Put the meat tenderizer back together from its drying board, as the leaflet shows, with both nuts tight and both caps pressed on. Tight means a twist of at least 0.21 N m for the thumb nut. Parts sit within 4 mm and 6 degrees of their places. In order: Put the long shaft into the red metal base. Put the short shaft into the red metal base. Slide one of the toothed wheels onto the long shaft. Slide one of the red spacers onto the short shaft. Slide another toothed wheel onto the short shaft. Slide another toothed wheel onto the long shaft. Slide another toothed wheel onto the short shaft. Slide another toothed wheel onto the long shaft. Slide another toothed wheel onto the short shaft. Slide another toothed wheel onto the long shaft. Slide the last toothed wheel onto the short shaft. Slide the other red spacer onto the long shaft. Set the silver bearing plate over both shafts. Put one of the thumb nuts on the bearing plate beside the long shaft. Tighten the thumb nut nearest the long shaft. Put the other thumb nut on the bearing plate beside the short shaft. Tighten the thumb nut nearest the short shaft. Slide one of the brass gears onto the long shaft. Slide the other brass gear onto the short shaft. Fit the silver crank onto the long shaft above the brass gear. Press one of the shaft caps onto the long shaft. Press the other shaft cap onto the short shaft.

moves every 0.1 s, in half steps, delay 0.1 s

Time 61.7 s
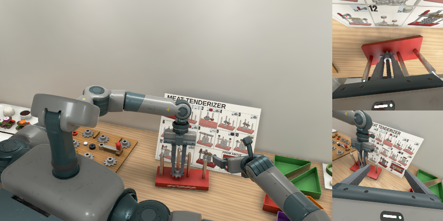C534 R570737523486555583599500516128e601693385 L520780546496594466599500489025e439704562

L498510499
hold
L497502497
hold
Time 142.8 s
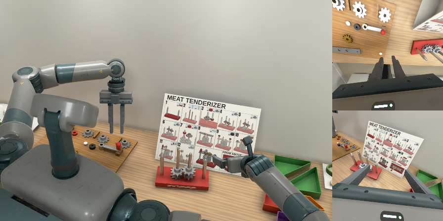C534 R570737523486555583599500516128e601694385 L454748569500594466600499499031e372690572

L375532544501496502500
L375532542
L374530540500496500500
L375530537500496500500
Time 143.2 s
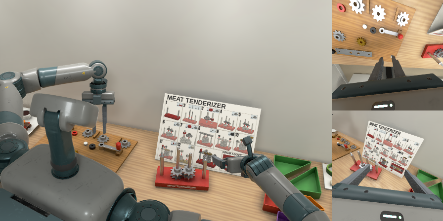C534 R570737523486555583599500516128e601694385 L435753576501594466600500501031e356694567

L376530533500496500500
L376532533501496502500
L377530535501496502500e428506461
L375530537501496502500
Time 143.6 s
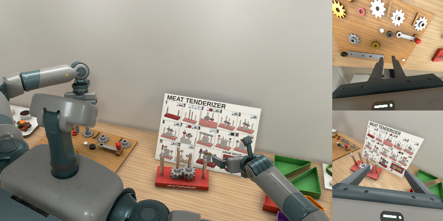C534 R569737523486555583599500516128e601694385 L416758582502594466600499503031e342697561

L374528538
L379530536500496500500
L387532532
L402536528
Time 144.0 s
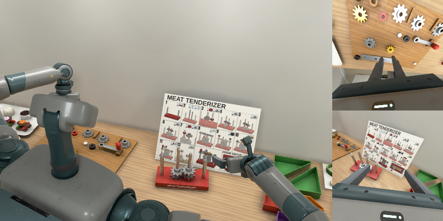C534 R569737523486555583599500516128e601694385 L397763588502594466600499505031e332698555

L417540524502498501500
L434544518
L451546511
L468548504
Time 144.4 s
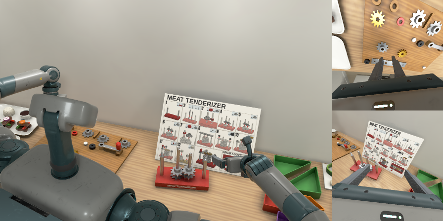C534 R569737523486555583599500516128e601694385 L383769592503594466600499507031e326700551

L484544502
L494538500
L501532498
L503522497
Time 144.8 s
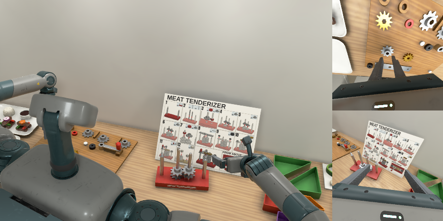C534 R569737523486555583599500516128e601694385 L379777593503594466600500507031e325702550

L501516498
L501508498500498500500
hold
hold
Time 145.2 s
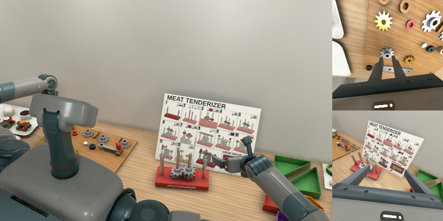C534 R569737523486555583599500516128e601694385 L379780593503594466600500507031e325703550

L499498498500500500500
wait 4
L501498498
hold
L503498497
hold
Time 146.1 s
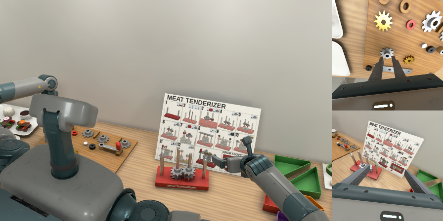C534 R569737523486555583599500516128e601694385 L379780593503594466600500507031e326703550

hold
hold
hold
L499500498500500500509
L498504499
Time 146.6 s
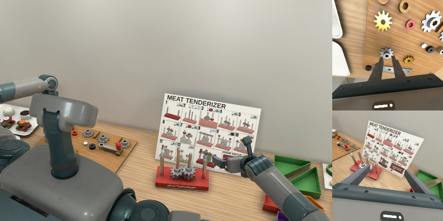C534 R569737523486555583599500516128e601694385 L380780593503594466600500507031e326703550

L497508497
L497514497e503498503
Re501498504 L497520497
L497524497e505502505
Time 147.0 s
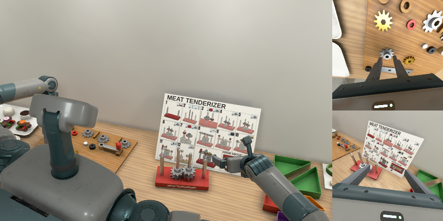C534 R569737523486555583599500516128e601694385 L379782593503594466600500507040e326703551

L498524499
L497522497
L498514499
L500508500
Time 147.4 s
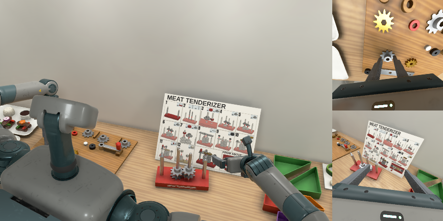C534 R569737523486555583599500516128e601694385 L379786593503594466600500507040e326703551

hold
hold
hold
hold
L499498498500500500460
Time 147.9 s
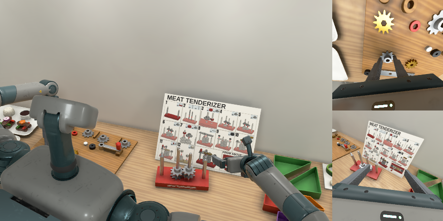C534 R569737523486555583599500516128e601694385 L379787593503594466600500507040e326704551

hold
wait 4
L501496496
L501494496
L501486498
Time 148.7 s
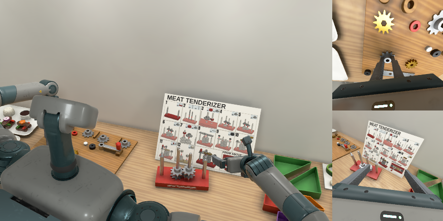C534 R569737523486555583599500516128e601694385 L379787593503594466600500507025e326704551

L499476498
L499462498
L501450498
L505438497
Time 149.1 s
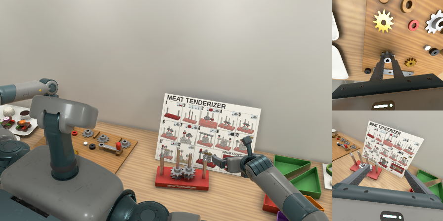C534 R569737523486555583599500516128e601694385 L379784593503594466600500507025e326703551

L509430495
L520424490
L532422487500502500500
L549424481
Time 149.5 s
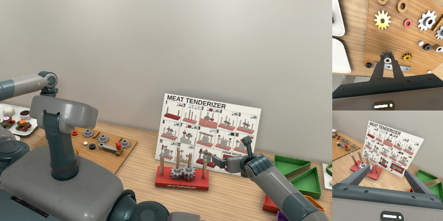C534 R569737523486555583599500516128e601694385 L380775592503594466600500507025e325700550

L564430477500504500500
L581440470500504500500
L594448465500506500500
L606454461e553484537
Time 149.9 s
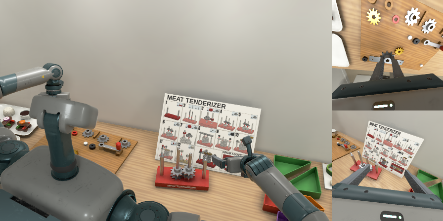C534 R569737523486555583599500516128e601694385 L389764589502594467600500506025e328698552

L613456459500506500500
L617456458499506498500
L617458456499506498500
L616458454498506499500
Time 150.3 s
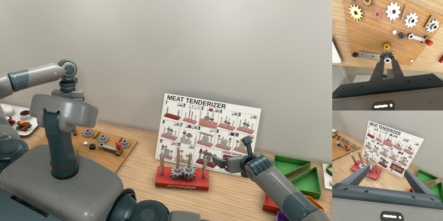C534 R569737523486555583599500516128e601694385 L406757584501594467600500503025e336696558

L616456454e584480542
Re501500504 L617456456500506500500
L617456458e595474537
Re501508504 L618458460500506500500
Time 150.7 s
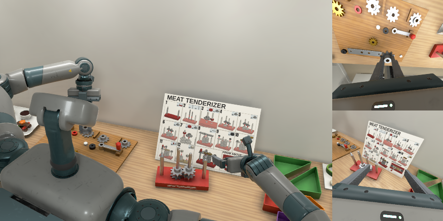C534 R569737523486555583599500516128e601693385 L425750577500594466600500500025e349693564

L616454461499506498500e599474531
L613452459499506498500
L610456456499506498500
L612456455
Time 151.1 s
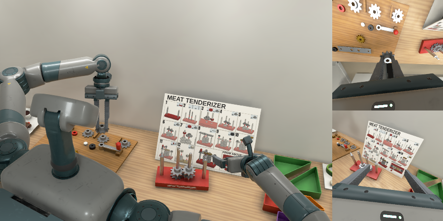C534 R570737523486555583599500516128e601694385 L443744571499594466600500496025e364689570

L617454456500506500500
L617454458e619470510
Re501500504 L618456460500506500500
L614460461
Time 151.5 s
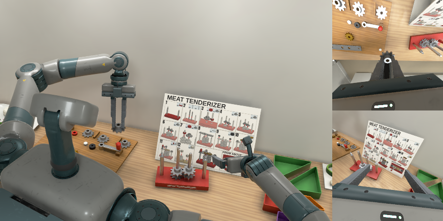C534 R570737523486555583599500516128e601694385 L462737565497594466600500493025e381685573

L614466461501504498500
L612476462
L610484462501504498500
L609488465
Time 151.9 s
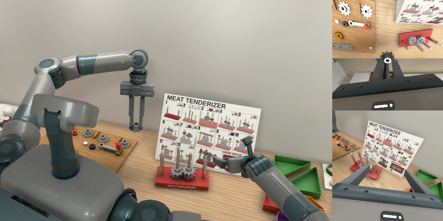C534 R570737523486555583599500516128e601694385 L480732559497594466600500491025e399681572

L604490464
L601492467
L597494468
L595496468
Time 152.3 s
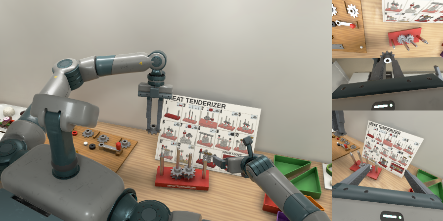C534 R570737523486555583599500516128e601694385 L497730554496594466599500490025e416680570

L593498467
L583506470
L571512473
L554522479
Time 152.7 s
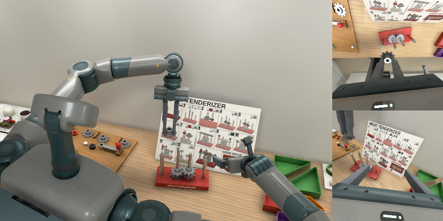C534 R570737523486555583599500516128e601694385 L512730549496594466599500490025e431679565

L541530485
L524536489
L512540493e517518493
L503538495
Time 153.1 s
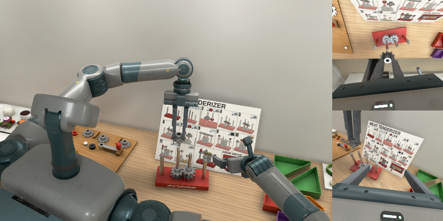C534 R570737523486555583599500516128e601694385 L520734546496594467599500490025e439682562

L499532496
L497522497
L497514497
L498508499
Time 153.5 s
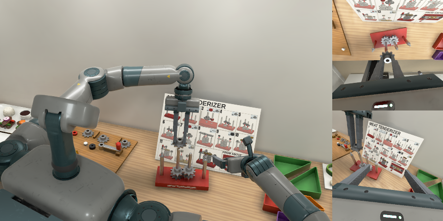C534 R570737523486555583599500516128e601694385 L521740546497594467599500490025e439684562

hold
L496500499
hold
hold
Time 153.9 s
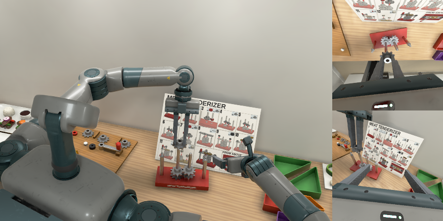C534 R570737523486555583599500516128e601694385 L521741546497594467599500490025e439685562

hold
hold
hold
L496498499
L494498500
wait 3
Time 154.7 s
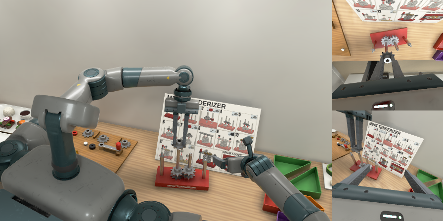C534 R570737523486555583599500516128e601694385 L521741546497594467599500490025e438685562

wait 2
L496500501
L496502501
L496504501
L494508502
L494510502
L494512502
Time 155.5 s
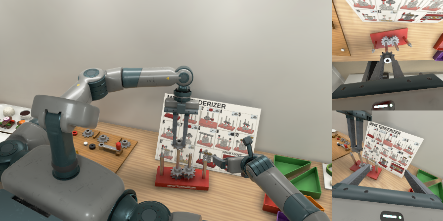C534 R570737523486555583599500516128e601694385 L520742546497594467599500490025e438685562

L496512499
L496512499
L495512497
L496514499
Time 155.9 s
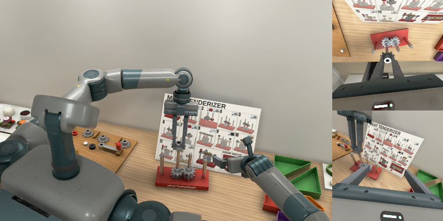C534 R570737523486555583599500516128e601694385 L520744546497594467599500490025e438686563

L496514499
L498516499
L498514499
L498512499
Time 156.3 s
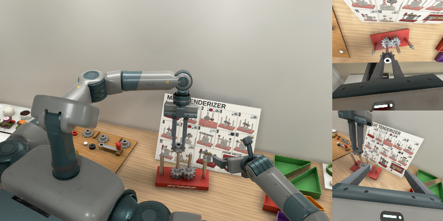C534 R570737523486555583599500516128e601694385 L520747546497594467599500490025e438688563

L498510499
hold
L498504499
hold
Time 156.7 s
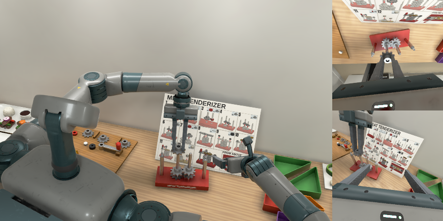C534 R570737523486555583599500516128e601694385 L520749546497594467599500490025e438689563

hold
hold
L496500499
L496504499
L496510499
